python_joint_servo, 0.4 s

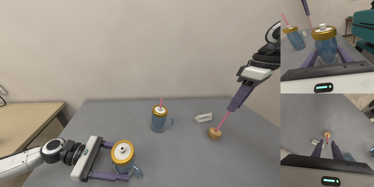R joints 146 70 -129 96 -71 104 0, 403 -436 207, 0 0 -100, -38 93 0, 36. L joints 57 60 -86 116 148 -40 86, 318 15 52, -17 -95 -26, -99 17 0, 80. Torso joints 322. Base. Camera 159 -11 462, 83 -11 -54, -13 -99 0
right.servo_j([2.553, 1.222, -2.246, 1.675, -1.245, 1.809, -0.002])
right.gripper.move(0.036)
left.servo_j([0.998, 1.039, -1.502, 2.020, 2.575, -0.692, 1.499])
left.gripper.move(0.080)
torso.move(0.322)
base.move(0.000, 0.000, 0.000)

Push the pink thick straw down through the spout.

right.servo_j([2.541, 1.228, -2.248, 1.686, -1.254, 1.793, 0.003])
right.gripper.move(0.028)
left.servo_j([1.000, 1.039, -1.503, 2.021, 2.573, -0.691, 1.502])
left.gripper.move(0.072)
